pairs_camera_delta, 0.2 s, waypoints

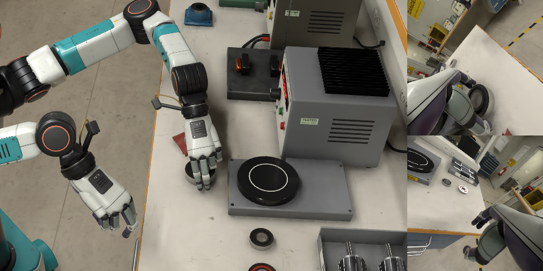R -174 170 1230, -4 74 67, 86 37 -36, 50, tips 15 15 122, 24 80 123, 6 80 123, -9 31 78, -18 32 70. L -8 83 1495, 12 72 68, -15 -67 73, 86, tips 15 3 122, 23 -97 121, 6 -98 123, -9 -32 79, -18 -32 71. Camera 1075, 5 -74 -67

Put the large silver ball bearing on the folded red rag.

R: position x=+0 y=+0 z=+0 grip=+1 thumb thumb_x=+0 thumb_y=+0 thumb_z=+0 index index_x=+0 index_y=+0 index_z=+0 middle middle_x=+0 middle_y=-1 middle_z=+0 ring ring_x=+0 ring_y=+0 ring_z=-1 little little_x=+0 little_y=+0 little_z=+1 | L: position x=+0 y=+0 z=+0 grip=-7 thumb thumb_x=+0 thumb_y=-3 thumb_z=+0 index index_x=+0 index_y=+5 index_z=+1 middle middle_x=+0 middle_y=+5 middle_z=+0 ring ring_x=+0 ring_y=+0 ring_z=-1 little little_x=+0 little_y=+0 little_z=+1
